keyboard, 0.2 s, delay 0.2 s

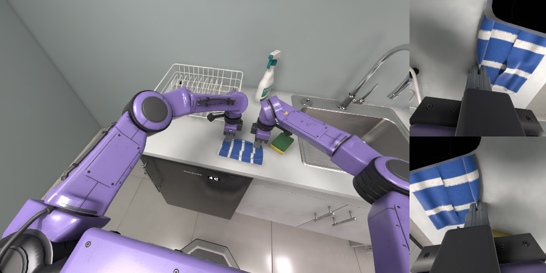R 237 585 426, 0 100 -2, 29 2 96, 3. L 110 585 461, 0 100 -3, -22 -3 -98, 3. Camera 599, 0 78 63, 100 0 0

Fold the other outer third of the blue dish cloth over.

R> z2 L> s1
